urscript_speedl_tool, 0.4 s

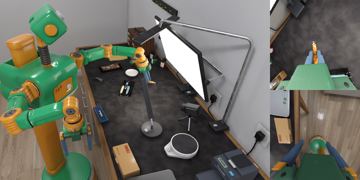R -200 726 561, -1 100 -1, -95 -1 -32, 80. L 122 824 1215, 33 94 13, -33 24 -91, 14. Camera 902, 2 60 80, 100 -4 0

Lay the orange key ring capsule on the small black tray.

speedl(in_tool([0.000, 0.000, 0.000, 0.00, 0.00, 0.00]), a=5) # right
rq_move(0) # right
speedl(in_tool([-0.054, -0.007, -0.011, 0.15, -0.25, -1.13]), a=5) # left
rq_move(218) # left
